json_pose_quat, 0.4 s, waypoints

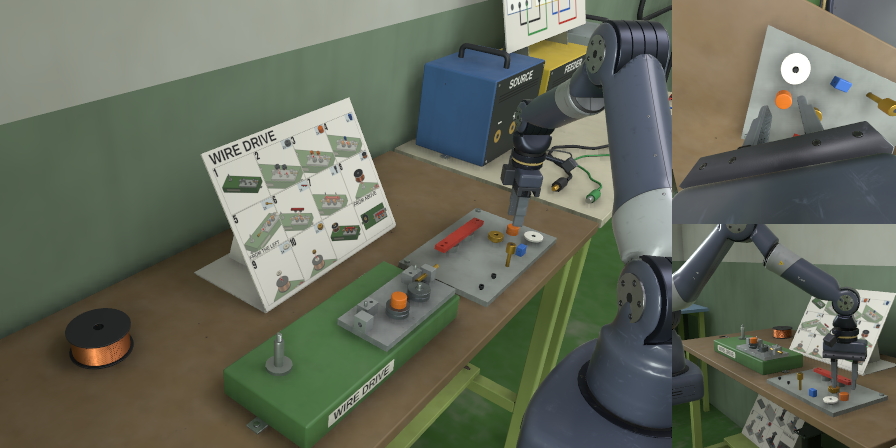R 447 -380 57, 0 0 -100, -63 78 0, 40. Base. Camera -40 824 719, 55 -67 -49, -76 -65 4
{"arm": {"position": [0.447, -0.380, 0.057], "rotation": [0.000, -0.332, 0.943, 0.002], "gripper": 0.040}, "base": [0.000, 0.000, 0.000]}

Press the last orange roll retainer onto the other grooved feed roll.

{"arm": {"position": [0.447, -0.381, 0.028], "rotation": [-0.001, -0.332, 0.943, -0.004]}}
